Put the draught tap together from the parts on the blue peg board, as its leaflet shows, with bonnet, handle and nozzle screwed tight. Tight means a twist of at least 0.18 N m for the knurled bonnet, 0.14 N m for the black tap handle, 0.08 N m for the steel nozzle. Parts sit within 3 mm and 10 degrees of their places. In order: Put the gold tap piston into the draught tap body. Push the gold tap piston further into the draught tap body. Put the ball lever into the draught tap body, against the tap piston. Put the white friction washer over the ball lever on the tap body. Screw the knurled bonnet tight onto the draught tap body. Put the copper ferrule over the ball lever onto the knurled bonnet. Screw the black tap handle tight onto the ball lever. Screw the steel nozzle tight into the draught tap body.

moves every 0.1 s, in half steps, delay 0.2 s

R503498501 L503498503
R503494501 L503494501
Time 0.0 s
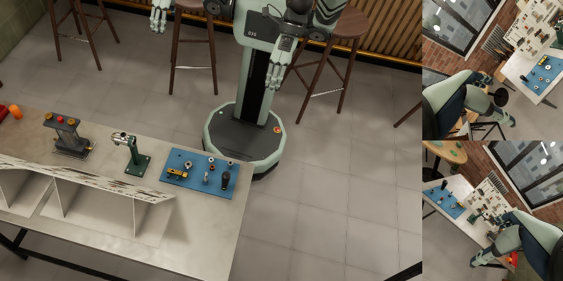C555 R468675485500600500466500406080t513490603i518589604m503589605r489590602e473647569 L549675431500600500534500594081t513510603i518411604m503411605r489410602e602644504

R503484503e501486497 L503484501e497488497
R503470503e497470499 L503472503e500470496
R503456503e499458498 L503458503e499458498
R503448503e505454496 L503448503e491458500
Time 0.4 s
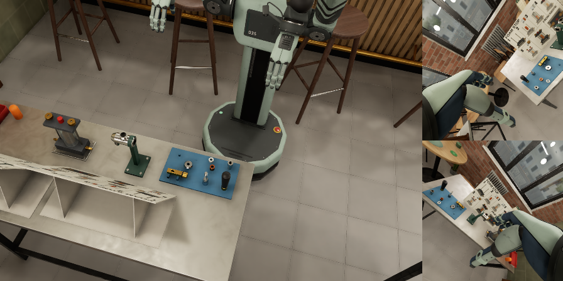C555 R468672485500600501466500406080t513490603i518589604m503589605r489590602e473646569 L549673431500600500534500594081t513510603i518411604m503411605r489410602e602643504

R503444503e508454494 L503444503e489460500
R503452501e504456494 L503452501e493460499
R503458501e500458496 L503458501e497460497
R503460501e499460498 L501462502e498460496
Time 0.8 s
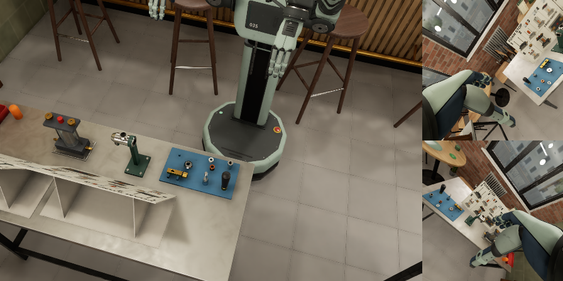C555 R469661485500600500466500406080t513490603i518589604m503589605r489590602e474636569 L549662431500600500534500594081t513510603i518411604m503411605r489410602e601634504

R501456502e501458497 L503458501e499460498
R502456504e501458497 L503456503e497460499
R503458503e500460496 L503458503e498460496
R503460503e498460496 L503460503e498460496
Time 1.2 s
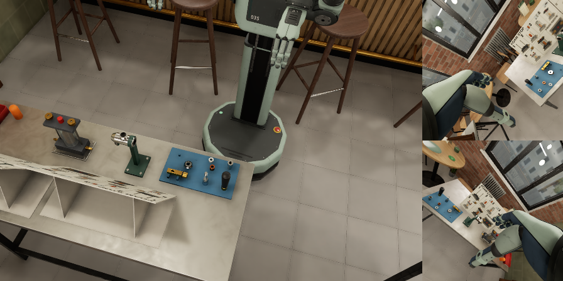C555 R468652485500600500466500406080t513490603i518589604m503589605r489590602e474627569 L549653431500600500534500594081t513510603i518411604m503411605r489410602e601625504

R503462501e497460497 L503462501e500460496
R503468501e493462499 L503468501e506460493
R503480501e493476499 L503482503e506474493
Le503492497
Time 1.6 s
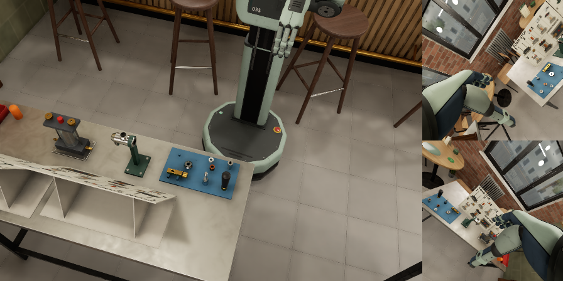C555 R468644485500600500466500406080t513490603i518589604m503589605r489590602e474618569 L549644431500600500534500594081t513510603i518411604m503411605r489410602e601616504

hold
hold
hold
R503498503
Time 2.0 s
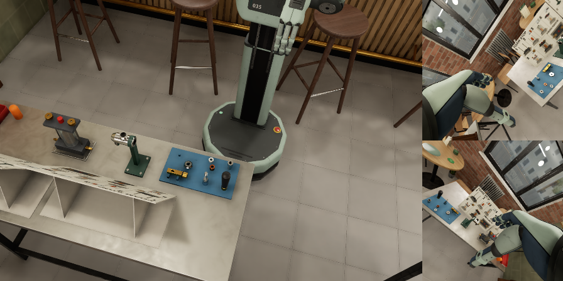C555 R468643485500600500466500406080t513490603i518589604m503589605r489590602e473615569 L549643431500600500534500594081t513510603i518411604m503411605r489410602e602612504

B502500500
B508501501
B516502503
B525503504
B533504506
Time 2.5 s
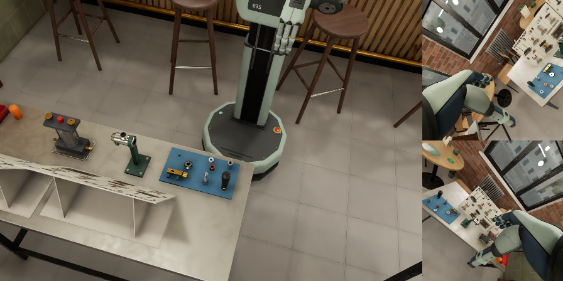C555 R468642485500600500466500406080t513490603i518589604m503589605r489590602e472615568 L549643431500600500534500594081t513510603i518411604m503411605r489410602e602612502

B540504507
B546505507
B549505508
B552506508
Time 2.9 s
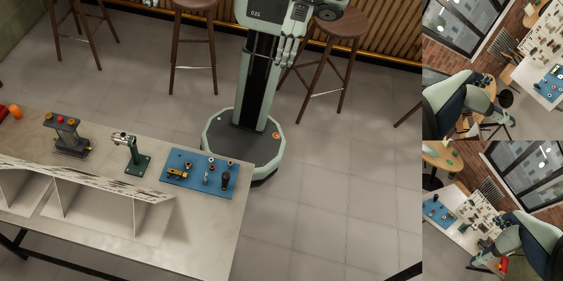C555 R466643469500600500468500405080t513490603i518589604m503589605r489590602e469615553 L548643417500600500532500595081t513510603i518411604m503411605r489410602e600612490

B553506509
B552506509
B550506509
B548505507
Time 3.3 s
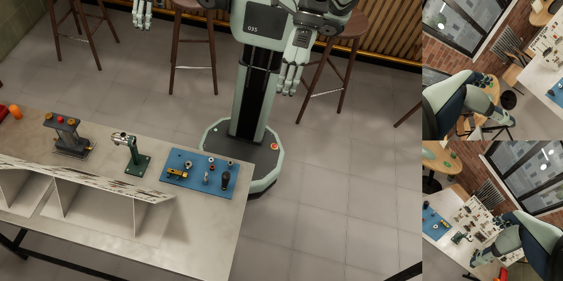C555 R464643445500600500470500405080t513490603i518589604m503589605r489590602e465615529 L546643394500600500530500595081t513510603i518411604m503411605r489410602e597612469

B543505507
B536504506
B529503505
L504496509 B521502503
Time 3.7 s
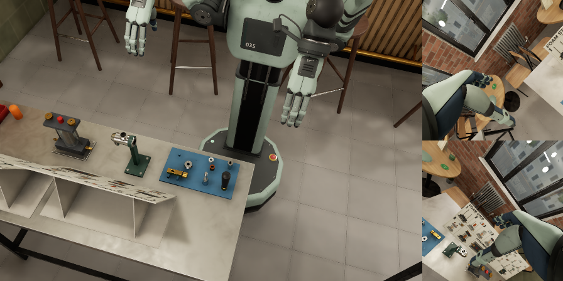C555 R462643422500600501473501404080t513490603i518589604m503589605r489590602e461615507 L546643373500600500528500596081t513510603i518411604m503411605r489410602e595612450

B513501502
hold
hold
hold
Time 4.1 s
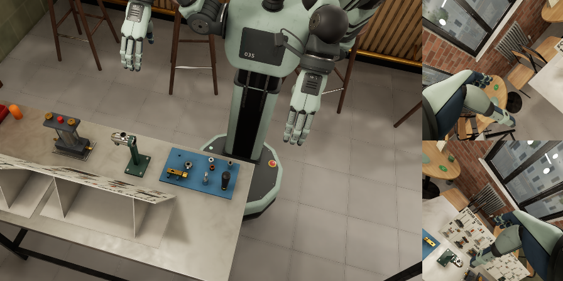C555 R462643411500600501474501404080t513490603i518589604m503589605r489590602e460615497 L546643363500600500527500596081t513510603i518411604m503411605r489410602e594612441

hold
hold
hold
hold
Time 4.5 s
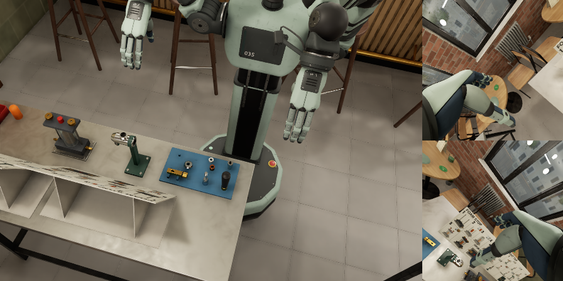C555 R462642413500600500474500404080t513490603i518589604m503589605r489590602e459615496 L546643365500600500527500596081t513510603i518411604m503411605r489410602e594612440

hold
hold
L502498505
Rr500497501
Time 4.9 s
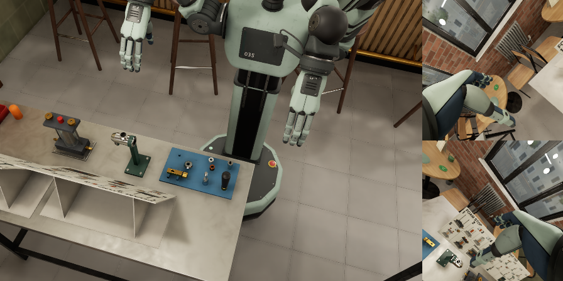C555 R461643411500600501474501404080t513490603i518589604m503589605r489590602e460615496 L546643363500600500527500596081t513510603i518411604m503411605r489410602e594612440

R502500499i501500500m501500500r500480499
Ri502500500r501451484
Rm502500500r502450462
Rr502468458
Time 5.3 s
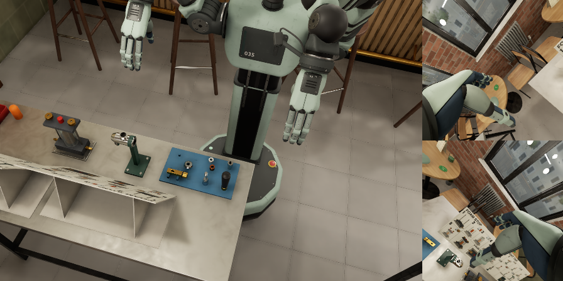C555 R462643412500600500474500404080t513490603i518589604m504589605r489583603e460615496 L546643364500600500527500596081t513510603i518411604m503411605r489410602e594612440

hold
hold
Rr500500495
R503504501t500502501i500495501m500498500r500501496
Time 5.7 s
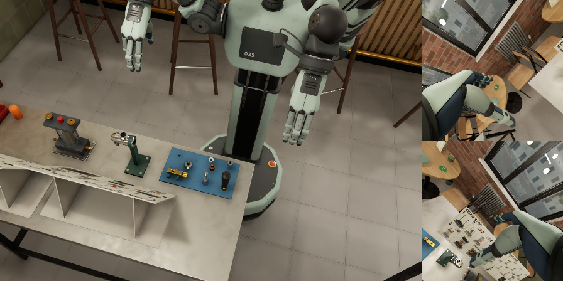C555 R461643411500600500474500404080t513490603i520589604m505589605r491533561e460615496 L546643364500600500527500596081t513510603i518411604m503411605r489410602e594612440

R504524498t500506501i500491501m500494500
R507550497t500509501i500489501m500491500
R512584497t500510501i500490500m500490500
R516608497t500510500i500490500m500489500
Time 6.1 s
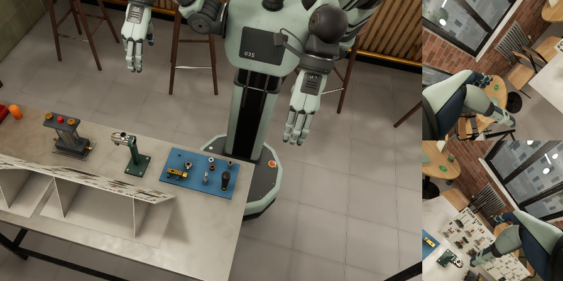C555 R462645411500600500474500404080t513492604i520584605m505587605r491534555e458616496 L546643364500600500527500596081t513510603i518411604m503411605r489410602e594612440

R514622498t500511500i500490500m500489500
R514626496t500511500i500489500m500489500
R515628493t500511500i500489500m500489500
R516628493t500511500i500495500m500490500e468542464
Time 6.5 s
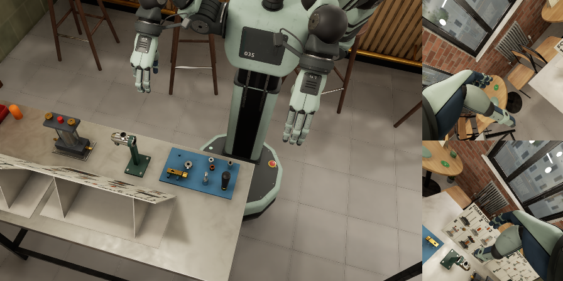C555 R464667410500600501474500404055t513505605i520570606m505574605r491534555e449624496 L546643364500600500527500596081t513510603i518411604m503411605r489410602e594612440

R517624495t500503500i500496500m500495500e473540459
R515622495t500503500m500496500e480538454
R515622495m500499500e486538449
R518624496t500510498i500495499m500495499r500500499e491542441
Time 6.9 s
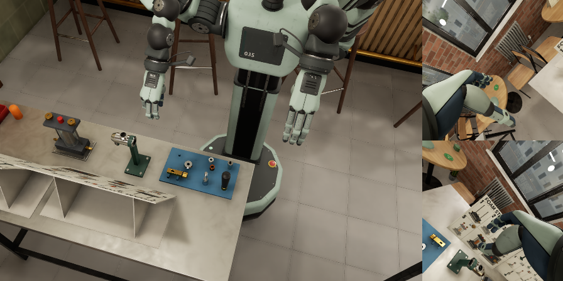C555 R467695408500600501474501404032t513516605i520561606m505562605r491534555e442632489 L546643364500600500527500596081t513510603i518411604m503411605r489410602e594612440

R516628497t500502500i501500500m500499500r500500501
R515630495i500501500r500500501
R516630497
R519626498t500499500i500501500m500501500
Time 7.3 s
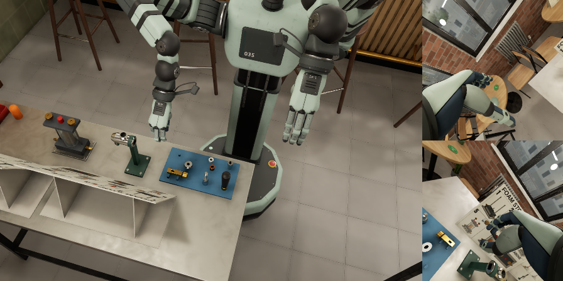C555 R470722407500600501474501404023t513522604i520557605m505558605r491534555e440641477 L546643364500600500527500596081t513510603i518411604m503411605r489410602e594612440

R518618496e504574439
R517604495e507574447
R520584491
R522560490
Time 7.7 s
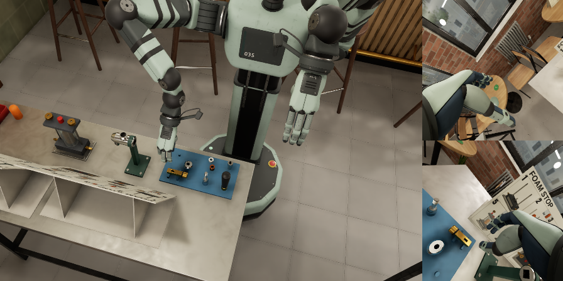C555 R473750406500600501474501404028t513519604i520560605m505560605r491534556e440655463 L546643363500600500527500596081t513510603i518411604m503411605r489410602e594612440

R518538492
R513520494
hold
R503500501
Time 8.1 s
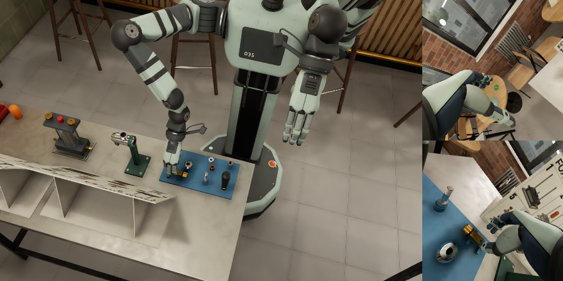C555 R477764404500600501474501404028t513519604i520560605m505560605r491534556e444664454 L546643363500600500527500596081t513510603i518411604m503411605r489410602e594612440

hold
hold
hold
R503498501
hold
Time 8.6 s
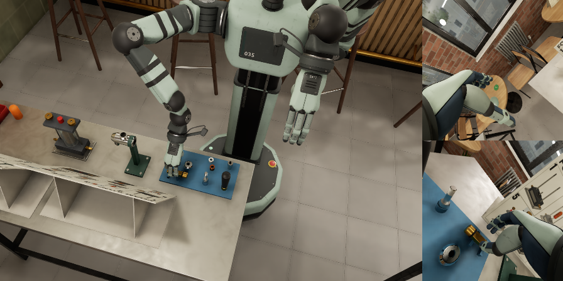C555 R477765403500600500474500404028t513519604i520560605m505560605r491534556e444665453 L546643364500600500527500596081t513510603i518411604m503411605r489410602e594612440

R505510502
R508528503
R506536504501500502500
R503530503
R503516501
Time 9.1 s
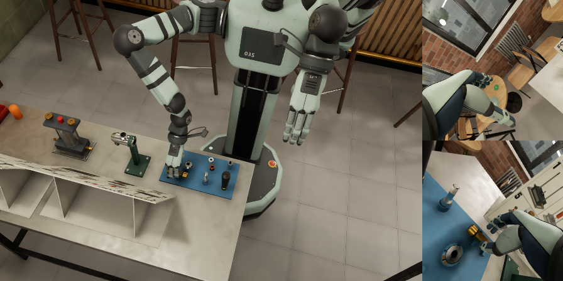C555 R478768403500600500474500404028t513519604i520560605m505560605r491534556e445667452 L546643364500600500527500596081t513510603i518411604m503411605r489410602e594612440

R503504503
R502498504498500501500
hold
hold
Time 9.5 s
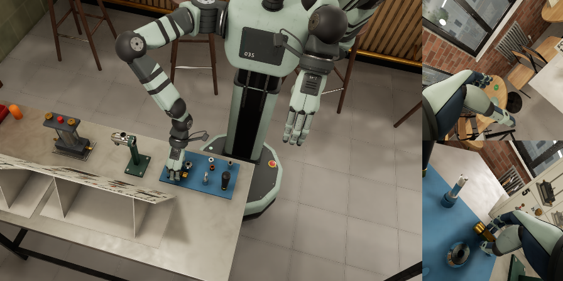C555 R479773403499600501474501404028t513519604i520560605m505560605r491534556e446670450 L546643363500600500527500596081t513510603i518411604m503411605r489410602e594612440

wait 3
R503498501 L503500503
hold
hold
Rt500501500i500499500m500499500
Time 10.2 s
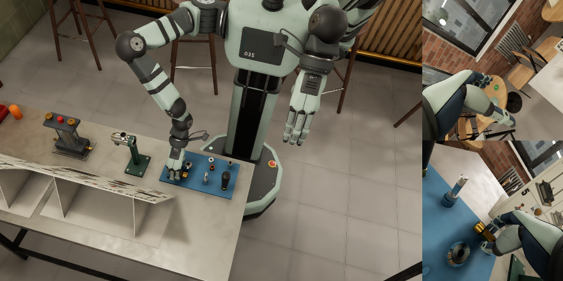C555 R479772403499600500474500404028t513519604i520560605m505560605r491534556e446670450 L546643364500600500527500596081t513510603i518411604m503411605r489410602e594612440

R503500501t500504500i500496500m500496500
Rt500505500i500495500m500495500
Rt500505500i500495500m500495500
Rt500504500i500495500m500495500
Rt500504500i500495500m500495500
Rt500504500i500494500m500495500
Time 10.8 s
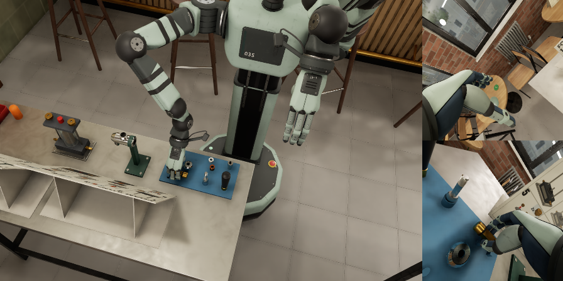C555 R479773403499600500474500404019t513524604i520555605m505555605r491534556e446670450 L546643363500600500527500596081t513510603i518411604m503411605r489410602e594612440

Rt500501500i500499500m500499500
Rt501511497i499495498m500496498r500500499
Rt502521492i498490496m499491495r500500497
R502496504t503527487i497487494m499487493
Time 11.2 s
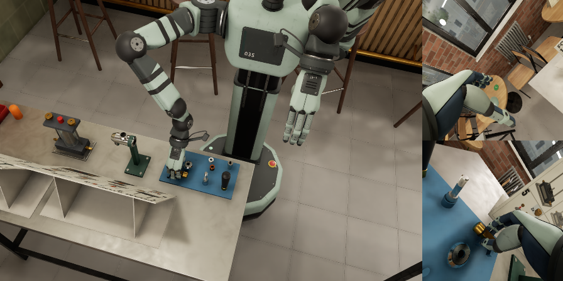C555 R479773403499600500474500404013t513525605i520551606m505552606r491534556e446670450 L546643364500600500527500596081t513510603i518411604m503411605r489410602e594612440

R495478504t503526488m499488494
R488454508t503526488i498485494m499487494r500500498
R467426515r500500498e465454553
R446406522r500500498
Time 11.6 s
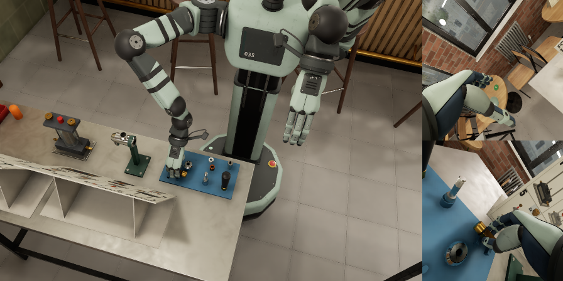C555 R478770404499600500474500404010t513528604i519551605m505551605r491534553e446669451 L546643363500600500527500596081t513510603i518411604m503411605r489410602e594612440

R438396523
R437400521r500500498
R437426521
R441458520
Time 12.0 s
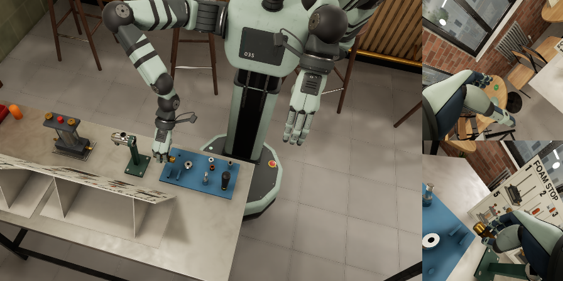C555 R466750408499600500474500404010t513528604i521551605m504551605r491534551e437658467 L546643364500600500527500596081t513510603i518411604m503411605r489410602e594612440

R456482515t502526488r500501498
R472494510
R487500506
hold
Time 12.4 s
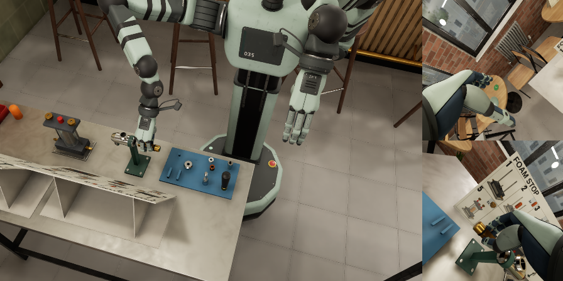C555 R455742411499600500474500404010t513528604i521550605m504551605r491534548e431655484 L546643364500600500527500596081t513510603i518411604m503411605r489410602e594612440

Rr500501499
R503496501
hold
hold
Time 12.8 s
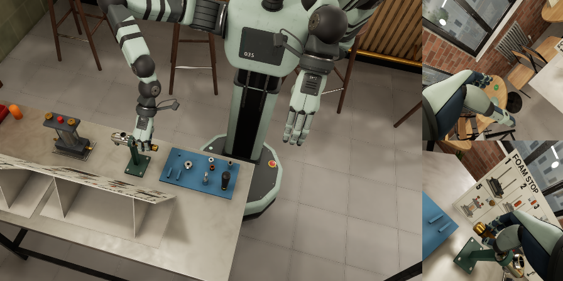C555 R454743412499600500474500404010t512528604i521550605m504551605r491535547e430656486 L546643363500600500527500596081t513510603i518411604m503411605r489410602e594612440

hold
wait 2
R502498504
R497498503
R494498505
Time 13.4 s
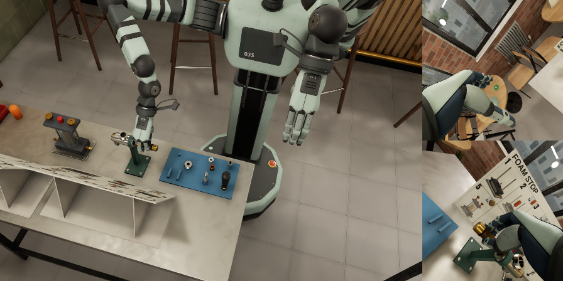C555 R454743412499600500474500404010t512528604i521550605m504551605r491536547e430656486 L546643364500600500527500596081t513510603i518411604m503411605r489410602e594612440

R494498505
R494498507
R494496507
R494496505
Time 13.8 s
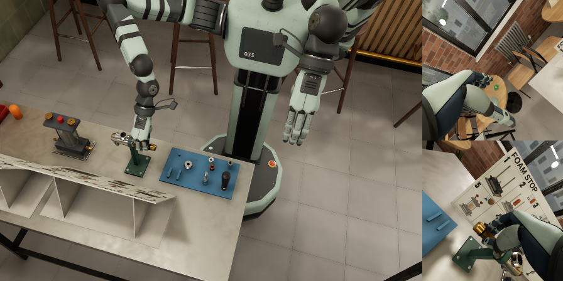C555 R452743412499600500474500404010t512528604i521550605m504551605r491536547e429657487 L546643364500600500527500596081t513510603i518411604m503411605r489410602e594612440

R493498503
R493498503
R493498503
R493498503e495512509
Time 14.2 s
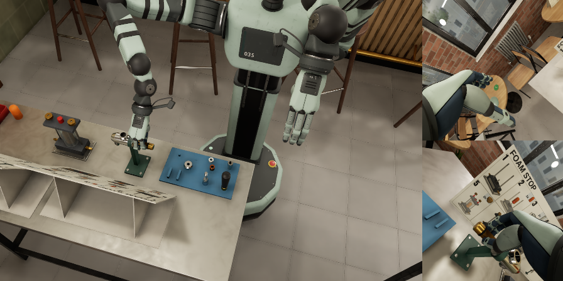C555 R450743413499600500474500404010t512528604i521550605m504551605r491536547e429658490 L546643364500600500527500596081t513510603i518411604m503411605r489410602e594612440

R493498503
R493498503i496484493m501487493
R493498503
R493498503
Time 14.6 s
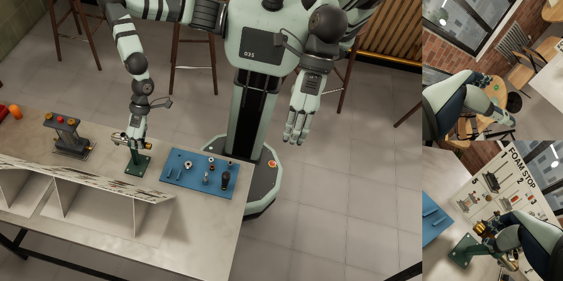C555 R448743414499600500474500404010t512528604i521550605m504551605r491536547e428660492 L546643364500600500527500596081t513510603i518411604m503411605r489410602e594612440

R494498505
R495498504i498485494m499488494
hold
hold
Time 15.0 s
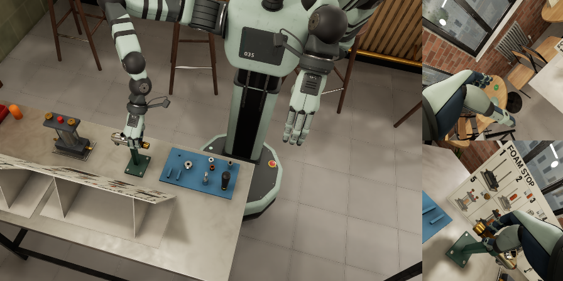C555 R446743414499600500473500404010t512528604i519550605m506550605r491536547e427661494 L546643364500600500527500596081t513510603i518411604m503411605r489410602e594612440

hold
R505498502t501514496i500493498m498494498
Rt501500500i501500500m499500500
Rt500499500i500501500m500501500
hold
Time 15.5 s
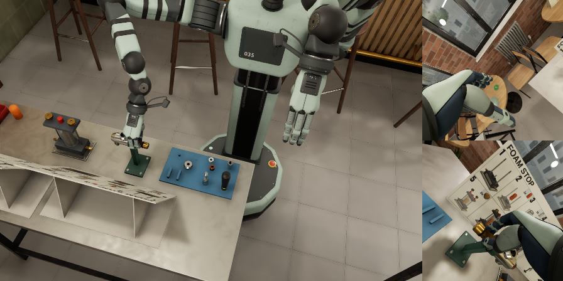C555 R446743414499600500474500404011t512527604i519551605m507551605r491536547e427661494 L546643364500600500527500596081t513510603i518411604m503411605r489410602e594612440

Rt500500499i499501500m501500500
Rm501501500
Rt500496500i499505500m501505500
Rt500491500i500509499m500510499r500499504
Ri501508500m499508500r500498505
Rt500495500r500498506
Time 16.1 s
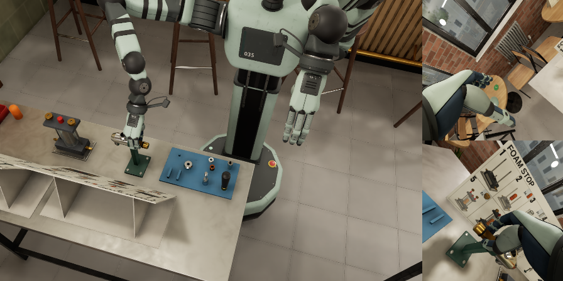C555 R446743414499600500474500404016t512524604i518553606m508554605r491536547e427661494 L546643364500600500527500596081t513510603i518411604m503411605r489410602e594612440

R504498500r500499505
R516496497i501500500m499500500
R530496493i501500500
R543498489m499500500
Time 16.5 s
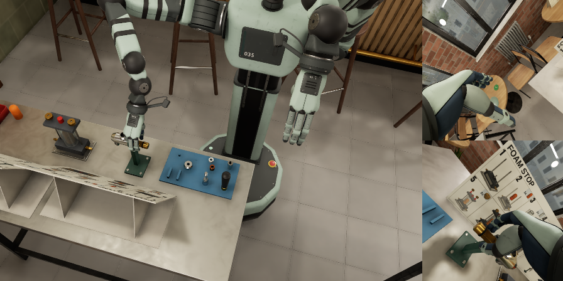C555 R446743414499600500474500404032t512517604i519561605m507561605r491533553e427661494 L546643364500600500527500596081t513510603i518411604m503411605r489410602e594612440

R550500484
R537500475
R516500471
R502500475
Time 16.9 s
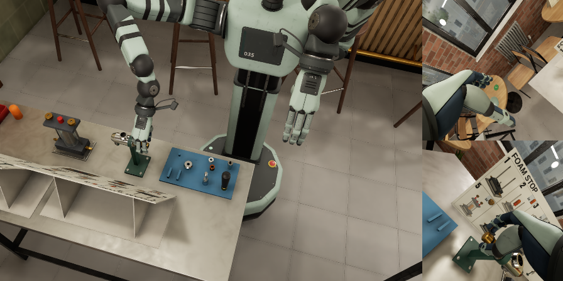C555 R454743412499600500474500404032t512516604i520561605m506561605r491534555e430657485 L546643364500600500527500596081t513510603i518411604m503411605r489410602e594612440

R495498485
R498498495
hold
hold
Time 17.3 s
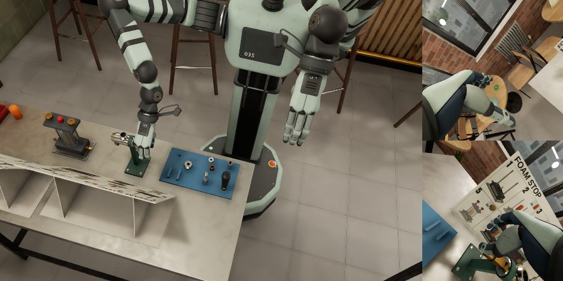C555 R455743406499600500474500404032t512516604i520561605m505561605r491534555e432655479 L546643363500600500527500596081t513510603i518411604m503411605r489410602e594612440

hold
hold
R497500503
R492500506
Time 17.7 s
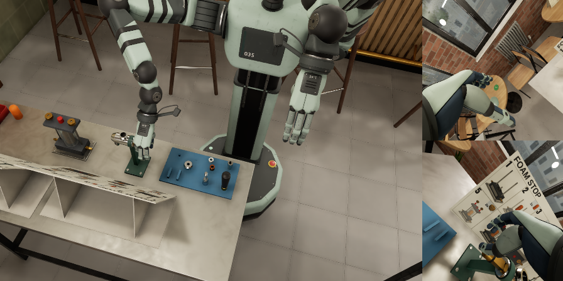C555 R455743406499600500474500404032t512516604i520561605m505561605r491534555e432655479 L546643364500600500527500596081t513510603i518411604m503411605r489410602e594612440

R492498506
R492496506t500501500
R491496504
R491498504t500501501
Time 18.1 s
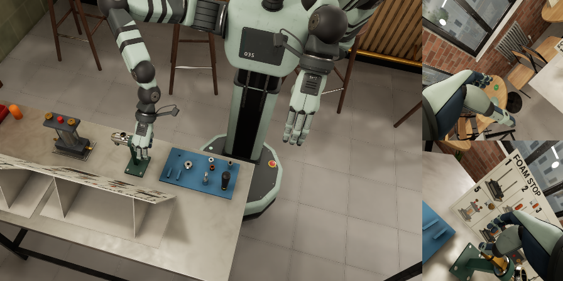C555 R454743406499600500474500404032t513516604i520561605m505561605r491534555e432655481 L546643364500600500527500596081t513510603i518411604m503411605r489410602e594612440

R492498506
R492498506
R492498506
R492500506
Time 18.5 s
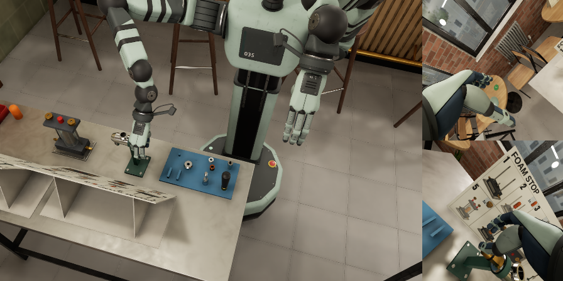C555 R451743407499600500474500404031t513517605i520561605m505561605r491534555e431656483 L546643364500600500527500596081t513510603i518411604m503411605r489410602e594612440

R492500506
R491498504t500499499
R493498503
R493498503
